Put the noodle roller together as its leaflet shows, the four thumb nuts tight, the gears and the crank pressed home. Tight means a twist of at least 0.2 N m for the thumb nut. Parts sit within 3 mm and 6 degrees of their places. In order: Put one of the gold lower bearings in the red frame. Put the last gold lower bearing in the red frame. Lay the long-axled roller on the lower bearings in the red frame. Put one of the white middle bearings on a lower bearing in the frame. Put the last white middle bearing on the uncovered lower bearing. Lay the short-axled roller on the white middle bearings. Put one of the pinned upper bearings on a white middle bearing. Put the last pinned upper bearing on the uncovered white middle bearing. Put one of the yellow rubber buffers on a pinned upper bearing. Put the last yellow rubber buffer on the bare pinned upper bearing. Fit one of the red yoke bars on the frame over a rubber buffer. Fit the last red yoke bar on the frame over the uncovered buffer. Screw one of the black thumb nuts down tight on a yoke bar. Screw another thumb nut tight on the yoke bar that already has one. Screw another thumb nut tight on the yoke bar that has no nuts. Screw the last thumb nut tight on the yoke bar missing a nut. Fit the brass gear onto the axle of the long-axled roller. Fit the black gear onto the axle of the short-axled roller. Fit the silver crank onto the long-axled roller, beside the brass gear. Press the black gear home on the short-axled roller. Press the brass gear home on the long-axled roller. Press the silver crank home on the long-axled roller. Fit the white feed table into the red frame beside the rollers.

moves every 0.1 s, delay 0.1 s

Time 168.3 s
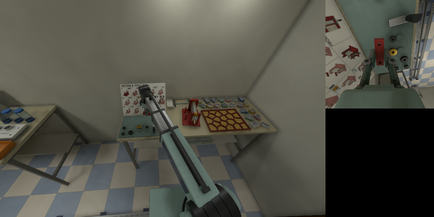C544 R471667406500600501485501401021e479613384

R564481499
R563480499500499499500
R562480498
R562479498
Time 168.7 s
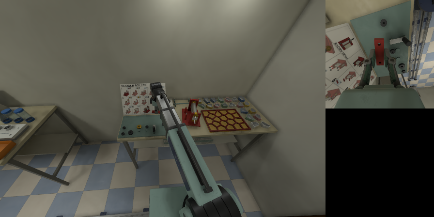C544 R493660406500600502487502401021e501607383

R563480498500499499500
R565481498
R566481498501499500500
R566481497501499500500
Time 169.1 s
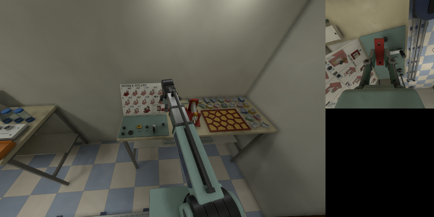C544 R513654406500600502488502401021e518602382

R566481496
R566484495500499499500
R567489493
R567493492500499499500
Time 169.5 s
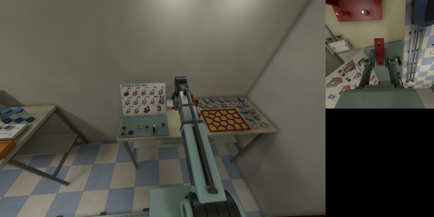C544 R531650405500600502489502401021e531599380

R567496492
R567498492
R565499492
R557501495
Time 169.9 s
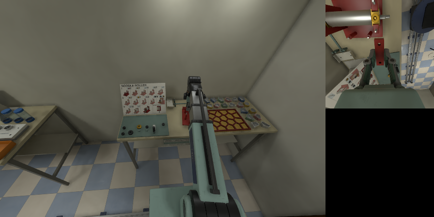C544 R552648402500600503489503401021e548597378

R547502498
R534504502
R523506503
R514508503
